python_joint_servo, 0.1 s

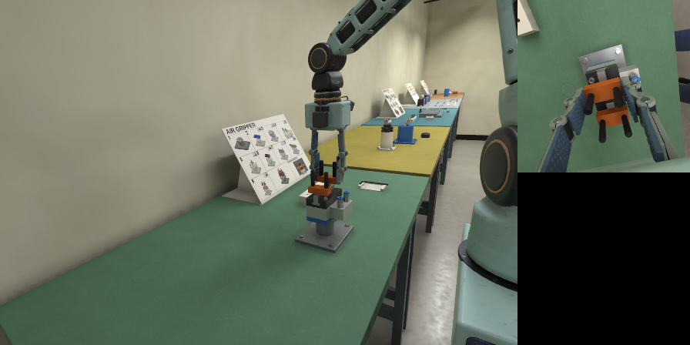R joints 71 15 52 115 -14 56 79, 394 -166 167, 0 0 -100, -100 2 0, 51. Torso joints 356. Base. Camera 115 488 400, 58 -76 -30, -80 -59 -8
arm.servo_j([1.237, 0.258, 0.914, 2.015, -0.241, 0.981, 1.385])
arm.gripper.move(0.051)
torso.move(0.356)
base.move(0.000, 0.000, 0.000)

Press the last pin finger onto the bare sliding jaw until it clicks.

arm.servo_j([1.233, 0.260, 0.911, 2.022, -0.245, 0.972, 1.390])
arm.gripper.move(0.041)
